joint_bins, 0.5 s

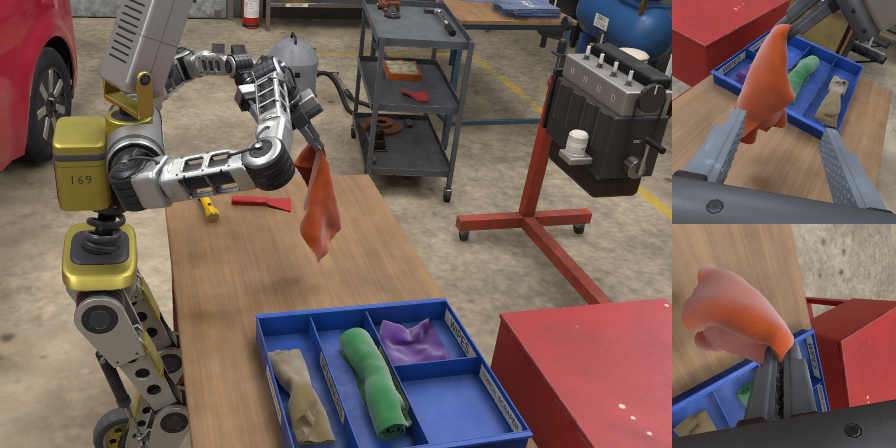R joints 110 29 -76 108 80 -100 -13, 461 -77 400, 57 0 -82, 82 0 57, 3. L joints 94 66 -71 130 107 -41 -2, 390 66 397, 35 -84 -42, -92 -38 0, 60. Torso joints 433. Base. Camera 67 -1705 1130, 24 84 -49, 97 -23 7

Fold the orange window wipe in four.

127 127 128 127 127 126 145 5 127 128 128 127 127 129 129 140 128 128 128 128
